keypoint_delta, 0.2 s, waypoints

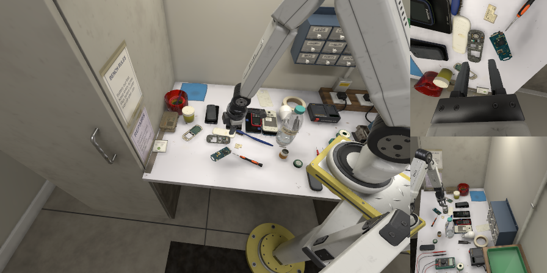R 100 560 476, -7 99 15, 15 16 -98, 30. Camera 679, 0 79 61, 100 0 0

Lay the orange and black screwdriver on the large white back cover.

R527522480512506485491498483
